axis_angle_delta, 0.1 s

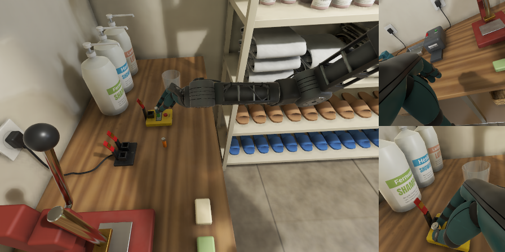R 436 -712 121, 61 -36 -71, -50 -86 0, 3, tips 15 33 124, 16 56 126, 6 44 67, -10 41 59. L 455 -38 233, 2 -7 -100, -98 21 -4, 96, tips 15 12 123, 21 -106 124, 4 -106 125, -13 -107 122. Camera 620 -209 581, -36 -57 -74, -82 57 -4

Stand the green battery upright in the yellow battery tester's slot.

right position: -0.8 -4.7 -0.5; rotation: 0.00 0.00 -1.00 2.0; gripper: 0.0; thumb: 0.0 0.8 -0.2; index: 0.1 -0.7 -0.3; middle: 0.0 0.0 0.0; ring: 0.0 0.0 0.0
left position: 0.0 0.0 0.0; rotation: 0.35 0.14 0.93 0.1
